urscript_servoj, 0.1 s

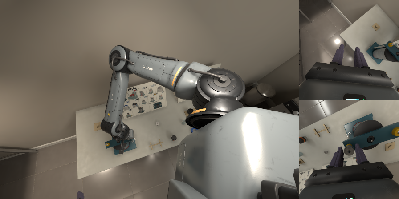R joints 80 26 -127 107 -53 -20 -122, 337 -139 250, -1 0 -100, 94 35 -1, 38. L joints 67 59 -105 118 -23 -40 -80, 470 197 344, 55 -21 -81, -36 -93 0, 34. Torso joints 737. Camera 174 -61 1049, 10 -43 -90, -97 -22 0
servoj([1.3883, 0.4468, -2.2089, 1.8717, -0.9178, -0.3496, -2.1358]) # right
rq_move(152) # right
servoj([1.1701, 1.0230, -1.8318, 2.0546, -0.4058, -0.7010, -1.3889]) # left
rq_move(162) # left
set_torso([0.737])

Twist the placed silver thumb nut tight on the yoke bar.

servoj([1.3876, 0.4473, -2.2083, 1.8721, -0.9183, -0.3502, -2.1328]) # right
rq_move(255) # right
